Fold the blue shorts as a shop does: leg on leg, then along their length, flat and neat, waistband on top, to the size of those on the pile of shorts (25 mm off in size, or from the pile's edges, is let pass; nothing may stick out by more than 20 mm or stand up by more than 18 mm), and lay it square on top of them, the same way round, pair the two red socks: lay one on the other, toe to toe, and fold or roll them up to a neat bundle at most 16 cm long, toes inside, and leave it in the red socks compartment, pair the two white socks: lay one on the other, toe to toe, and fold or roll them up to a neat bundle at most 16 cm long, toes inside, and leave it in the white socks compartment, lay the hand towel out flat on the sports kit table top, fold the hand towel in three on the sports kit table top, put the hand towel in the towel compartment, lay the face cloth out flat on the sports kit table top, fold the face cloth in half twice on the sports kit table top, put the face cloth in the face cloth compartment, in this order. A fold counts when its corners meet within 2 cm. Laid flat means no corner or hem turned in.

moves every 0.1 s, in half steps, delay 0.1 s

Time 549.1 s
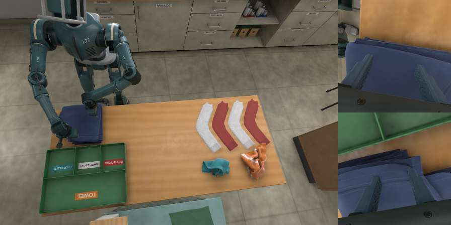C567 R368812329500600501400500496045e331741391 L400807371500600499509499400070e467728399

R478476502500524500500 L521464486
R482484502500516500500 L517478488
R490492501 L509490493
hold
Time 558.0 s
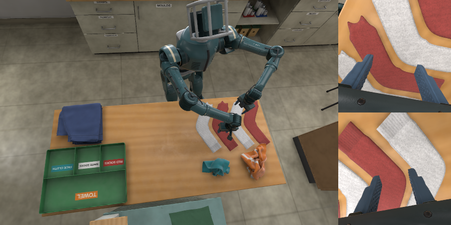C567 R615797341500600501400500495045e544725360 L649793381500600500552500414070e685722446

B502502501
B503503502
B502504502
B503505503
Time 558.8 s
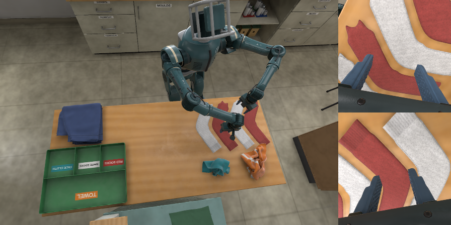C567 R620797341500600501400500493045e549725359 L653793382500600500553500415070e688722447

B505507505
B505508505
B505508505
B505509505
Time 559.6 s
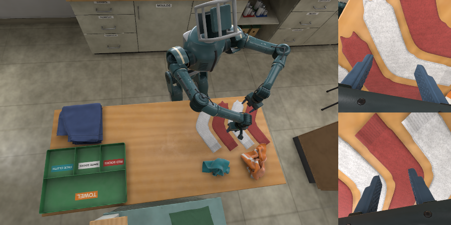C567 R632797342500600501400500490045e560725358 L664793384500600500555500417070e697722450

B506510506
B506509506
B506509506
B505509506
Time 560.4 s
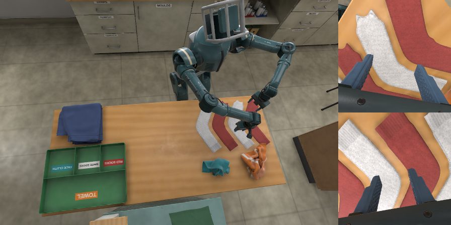C567 R645797344500600501401500487045e573725357 L676793387500600500558499419070e707722454

B505507504
B504507504
B503506504
B503505503
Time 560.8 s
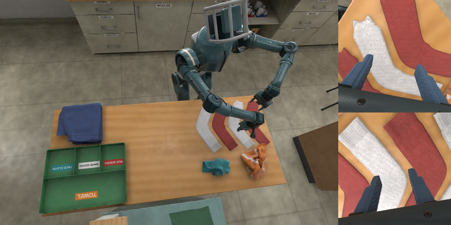C567 R650797345500600501401500486045e578725357 L680793388500600500559500419070e710722455

B503504502
B502503502
B502502502
hold
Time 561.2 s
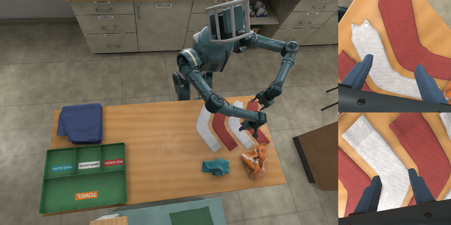C567 R653797345500600501401500485045e581725357 L683793389500600500560500420070e713722456

B501501501
hold
hold
hold
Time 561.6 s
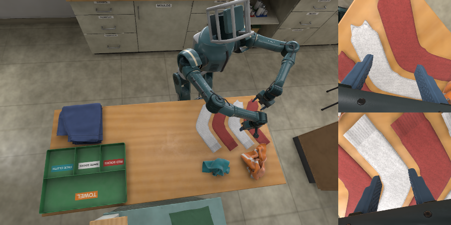C567 R654797345500600501401500485045e582725357 L684793389500600500560499420070e713722457

hold
hold
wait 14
E495503
E478512
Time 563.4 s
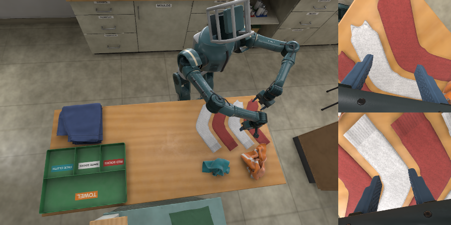C567 R654797345500600501401500485045e582725357 L684793389500600500560499420070e713722457

E461522
E456524
E468518
hold
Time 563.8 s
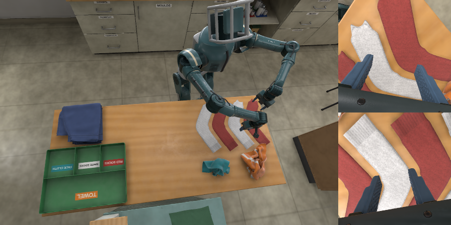C567 R654797345500600501401500485045e582725357 L684793389500600500560499420070e713722457

hold
hold
hold
hold
hold
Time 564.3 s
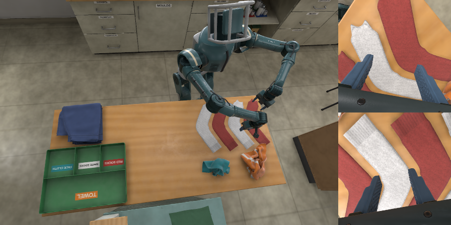C567 R654797345500600501401500485045e582725357 L684793389500600500560499420070e713722457

hold
B501504503
B503510507
B504517512
B505523515
B506527519
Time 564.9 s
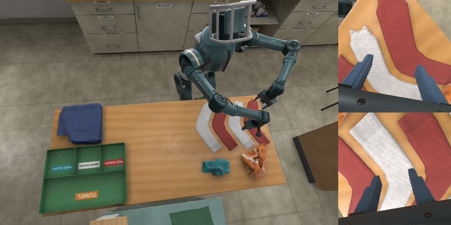C567 R658797347500600501401500483045e588725358 L687792391501600500561499421070e717722460

B508531521
B508534524
B508536525
B508536525
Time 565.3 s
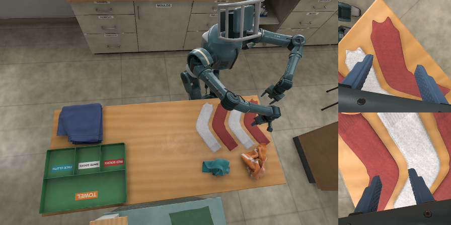C567 R679797357500600501403500477045e606725363 L706793402500600500566499425070e729722473

B508535524
B508534523
B508531521
B506526518
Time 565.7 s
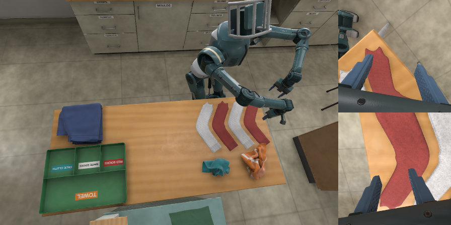C567 R702797369500600501405500470045e629725370 L725793417500600500571499430070e743722488

B505521515
B504515511
B502509507
hold
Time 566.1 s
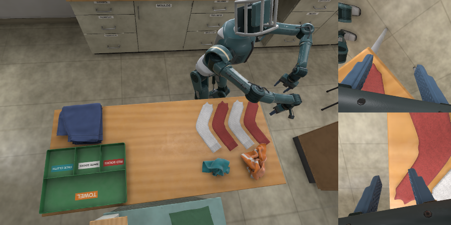C567 R714797377500600500406500466045e642725375 L735793426500600500574499433070e751722499

hold
hold
hold
hold
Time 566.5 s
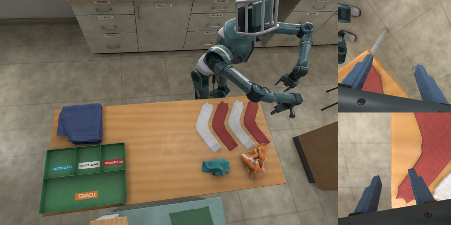C567 R716797379500600501406500465045e643725376 L737792427500600500575499434070e752722500

hold
hold
R501502480496498498479 L491502495500492500460
R501504460495496497500 L480504492500482500460
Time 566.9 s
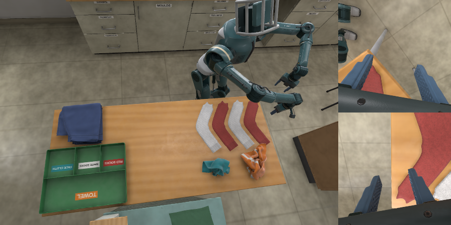C567 R716797379500600501406500465045e643725376 L737793427500600500575499434070e752722500

R497508440493494496500 L465508484500474500460
R495510427489494494500 L457512478500470500465
R498514427488494496500 L458516476500468500500
R501518428488492496500 L462522478500466500500
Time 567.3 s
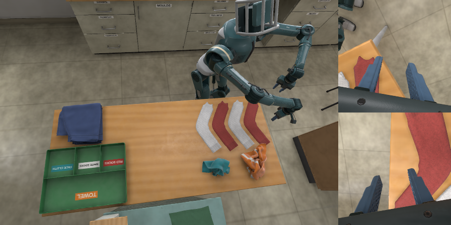C567 R716798365503600494408501461039e641726374 L729795424501600500587499450036e751722495

R500522435489492494500 L464530479500466500500
R497526436488492494500 L461536480500466500500
R498528438488492494500 L461536480500466500500
R502530445489492494500 L464538479500468500500
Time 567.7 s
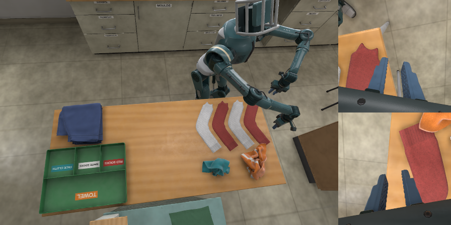C567 R716804351507599486410500455024e641730373 L721801419501600500596499473024e748724487

R501536451491494495500 L461544480500468500500
R497544453491496495500 L458554481500466500500
R495552461493496496500 L465558482500470500500e483526464
R498554470495496497500 L473558483500474500500e482528466
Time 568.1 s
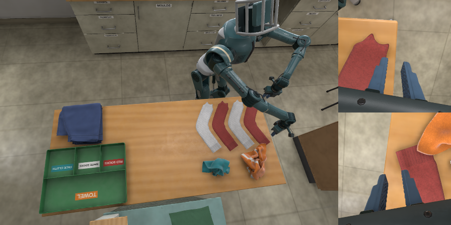C567 R715812341511597480412500452024e641736373 L713811415501600501600499497024e745729479

R500548478 L478550486500478500500e485526472
R499538484496498498500 L483540489498484499500
R500518491 L490520493498492499500
L496506498
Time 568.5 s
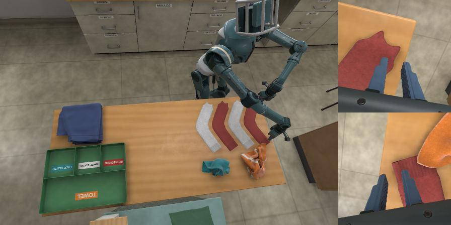C567 R715821336513597478413500450024e642743375 L709821413501600501599499511024e741735473

R500500500
hold
hold
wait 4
R502508496 L500510500
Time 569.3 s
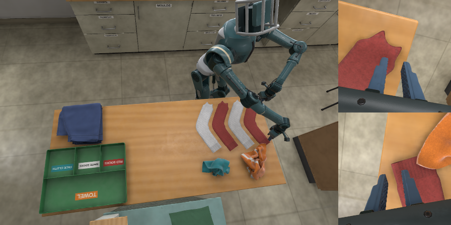C567 R715822336513597478413500450024e642744375 L709821413501600500599499512024e741735472

R503518490 L502518501
R505526491 L501522503
R505524491 L499520502501500503500
R506524489 L498522499
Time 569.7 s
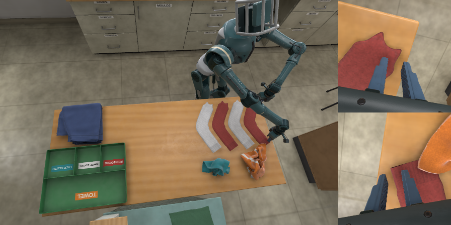C567 R716825335513597478413500450024e644747377 L709825413501600501599499512024e741737472

R505524491 L499522497
R502516496
L500504500
hold
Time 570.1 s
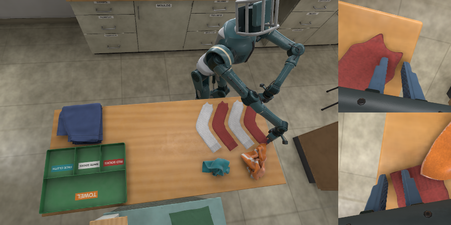C567 R716829333513597478413500450024e649752383 L709828413500600501599500512024e740740472

hold
R501500498
R501502498 L500502500
R500506500 L500506500
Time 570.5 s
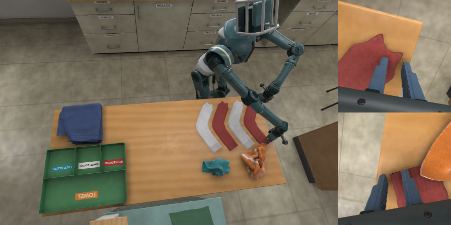C567 R716829333513597478413500450024e649752383 L709828413500600501599500512024e740740472

R501508498 L500508500
R503508499 L500508500
R502510501 L500508500
R500510500 L500508500
